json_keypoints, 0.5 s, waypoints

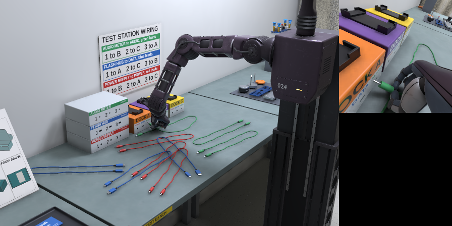R 132 -617 857, 11 -39 -92, -99 -2 -11, 0, tips 13 31 90, 17 44 92, 6 38 53, -9 36 48, -18 35 43. Base. Camera 1478 564 1642, -72 -59 -37, -63 77 1
{"arm": {"points": [119.3, -570.4, 967.2, 141.9, -616.6, 858.4, 122.0, -617.0, 856.2], "thumb": [13.3, 31.4, 90.1], "index": [17.1, 43.9, 91.7], "middle": [5.5, 38.2, 52.9], "ring": [-8.8, 36.0, 47.6], "little": [-18.4, 35.1, 43.3]}, "base": [0.0, 0.0, 0.000]}

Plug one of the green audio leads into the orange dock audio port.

{"arm": {"points": [119.0, -559.8, 967.4, 141.6, -606.0, 858.5, 121.7, -606.4, 856.4], "thumb": [15.2, 36.9, 88.2], "index": [16.8, 38.2, 88.8], "middle": [5.5, 38.2, 52.8], "ring": [-9.0, 36.1, 47.4], "little": [-18.4, 35.1, 42.3]}}
